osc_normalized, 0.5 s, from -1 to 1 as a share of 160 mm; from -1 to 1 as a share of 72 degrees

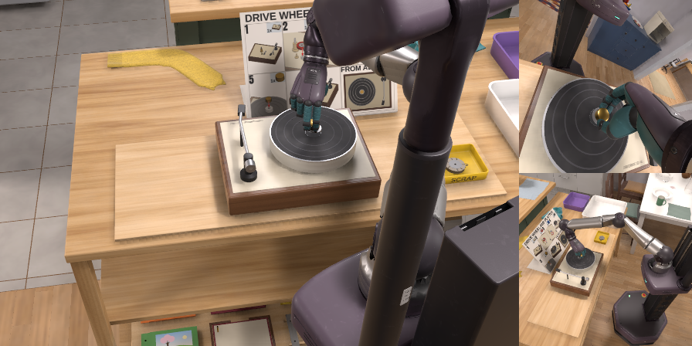R 567 -163 155, 0 0 -100, -70 71 0, 18, tips 14 31 124, 23 65 125, 5 63 124, -10 40 62, -21 40 56. Base. Camera -392 533 1112, 63 -36 -69, -50 -87 0

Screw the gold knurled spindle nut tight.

[-0.005, -0.006, -0.005, 0.001, -0.002, -0.492, 0.92, -0.019, -0.115, 0.083, 0.010, 0.068, 0.038, 0.006, 0.064, 0.038, 0.000, 0.006, -0.023, -0.004, 0.005, -0.023, 0.000, 0.000, 0.000]
